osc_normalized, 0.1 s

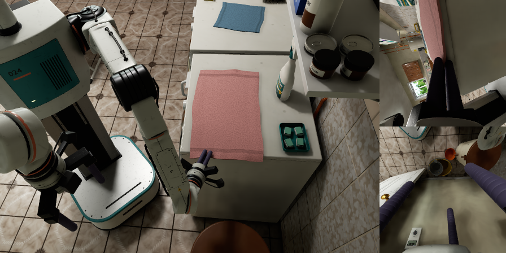R 592 -98 1211, 0 0 -100, 0 100 0, 116. L 558 333 863, -47 82 -33, 25 -24 -94, 9. Camera 951 -16 1789, -48 33 -81, 64 77 -5

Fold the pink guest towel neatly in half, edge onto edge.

[0.000, 0.000, 0.000, 0.000, 0.000, 0.000, -1.00, -0.020, 0.013, 0.023, -0.081, -0.081, 0.000, 0.89]
